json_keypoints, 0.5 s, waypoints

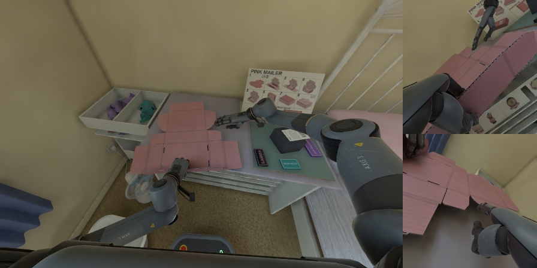R 676 -149 795, 2 9 -100, 25 96 9, 49, tips 28 82 93, 33 142 96, 6 153 102, -22 144 97. L 419 92 777, 30 -4 -95, -94 13 -30, 0, tips 18 -39 123, 24 -53 124, 6 -50 123, -13 -46 119. Base. Head 3 48. Camera 129 4 1363, 67 3 -74, 5 -100 0
{"right": {"points": [673.0, -159.2, 914.9, 667.3, -182.2, 792.2, 684.4, -115.5, 798.5], "thumb": [27.7, 81.8, 92.5], "index": [33.3, 142.4, 96.4], "middle": [5.6, 152.5, 101.8], "ring": [-21.9, 144.1, 97.1]}, "left": {"points": [382.6, 97.3, 891.5, 409.1, 93.3, 774.1, 428.0, 90.7, 780.1], "thumb": [18.1, -38.7, 122.7], "index": [24.0, -53.0, 124.3], "middle": [5.6, -50.1, 123.2], "ring": [-12.5, -46.2, 119.0]}, "base": [0.0, 0.0, 0.000], "head": [0.052, 0.839]}

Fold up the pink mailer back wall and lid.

{"right": {"points": [660.9, -184.1, 891.3, 655.8, -202.1, 767.7, 677.3, -136.3, 777.0], "thumb": [28.3, 82.0, 91.6], "index": [33.7, 142.8, 97.2], "middle": [5.6, 152.7, 101.8], "ring": [-21.9, 143.8, 97.3]}, "left": {"points": [370.8, 99.4, 880.2, 407.3, 93.8, 765.6, 425.6, 91.3, 773.3], "thumb": [20.1, -71.7, 105.7], "index": [22.0, -28.9, 111.2], "middle": [5.6, -45.1, 120.2], "ring": [-12.5, -44.3, 118.0]}, "base": [-0.1, 0.0, 0.000], "head": [0.055, 0.838]}
